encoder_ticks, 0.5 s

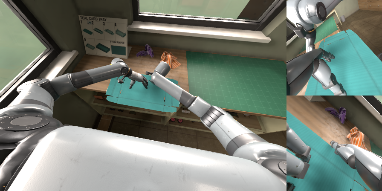R joints 40 19 -55 81 20 -74 60, 603 -11 810, -18 0 -98, 98 0 -18, 0, tips 67 95 80, 27 81 104, 6 84 111, -16 79 105. L joints 37 57 -54 106 84 -50 -32, 515 118 838, -5 -2 -100, -26 96 -1, 96, tips 17 13 122, 29 -106 123, 6 -107 125, -18 -107 121. Torso joints 685. Base. Head 10 60. Camera 116 12 1422, 49 9 -87, 17 -98 0
2501,2265,1423,2971,2278,1204,2728,0,67,95,80,27,81,104,6,84,111,-16,79,105,2466,2698,1431,3256,3006,1476,1689,96,17,13,122,29,-106,123,6,-107,125,-18,-107,121,685,0,0,2048,2162,2731

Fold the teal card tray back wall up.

2501,2264,1423,2969,2278,1205,2728,0,67,95,80,27,80,104,6,85,111,-16,79,105,2462,2667,1424,3207,3022,1479,1655,96,18,12,122,29,-106,123,6,-107,125,-18,-107,121,684,0,0,2048,2160,2730
